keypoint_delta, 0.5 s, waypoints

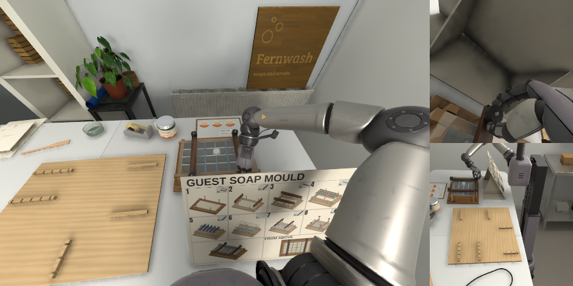R 107 462 261, 0 100 -1, -25 -1 -97, 21, tips 8 21 104, 20 55 106, 5 55 105, -9 36 47. Base. Head -6 49. Camera 561, 0 75 66, 100 0 0

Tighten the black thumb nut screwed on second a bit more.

R500450507507500524494500477t504489500i500514499m500513500r500497506 B500500500
